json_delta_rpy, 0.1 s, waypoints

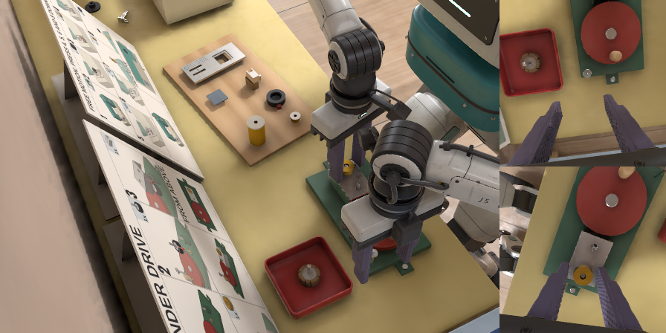R 379 72 57, 0 0 -100, 98 19 0, 41. L 449 276 94, 0 0 -100, -100 3 0, 62. Base. Camera 777 626 931, -22 -58 -79, -89 45 -8

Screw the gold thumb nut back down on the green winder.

{"right": {"position": {"x": 0.2, "y": -0.3, "z": 0.1}, "rotation": {"roll": 0.0, "pitch": 0.0, "yaw": 0.1}, "grip": 0.28}, "left": {"position": {"x": -0.6, "y": -0.3, "z": -0.4}, "rotation": {"roll": -0.2, "pitch": -0.1, "yaw": -0.1}}, "base": {"forward": -0.6, "left": -0.1, "turn_left": 0.0}}
